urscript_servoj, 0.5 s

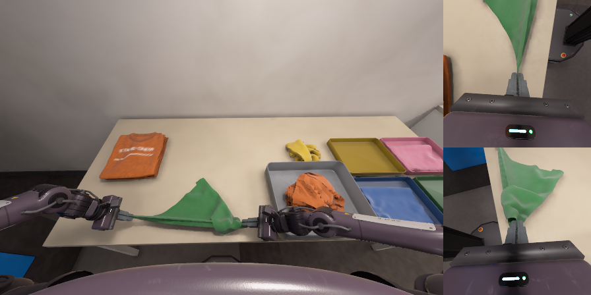R joints 43 67 -101 114 -10 3 -146, 305 -95 76, 15 73 -67, 98 -20 0, 2. L joints 24 89 -66 105 -39 8 13, 325 380 79, 9 -34 -94, -100 -5 -8, 2. Torso joints 850. Base. Head 0 50. Camera 131 1 761, 64 0 -77, 0 -100 0
servoj([0.7465, 1.1675, -1.7667, 1.9877, -0.1772, 0.0491, -2.5479]) # right
rq_move(250) # right
servoj([0.4111, 1.5500, -1.1503, 1.8276, -0.6881, 0.1315, 0.2295]) # left
rq_move(251) # left
set_torso([0.850])
set_base([0.000, 0.000, 0.0000])
set_head([0.0009, 0.8743])

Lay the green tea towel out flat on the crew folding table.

servoj([0.7196, 1.1220, -1.7727, 1.9172, -0.1513, 0.0697, -2.5645]) # right
rq_move(236) # right
servoj([0.4115, 1.5495, -1.1496, 1.8270, -0.6903, 0.1312, 0.2288]) # left
rq_move(255) # left
set_base([0.000, 0.000, -0.0002])
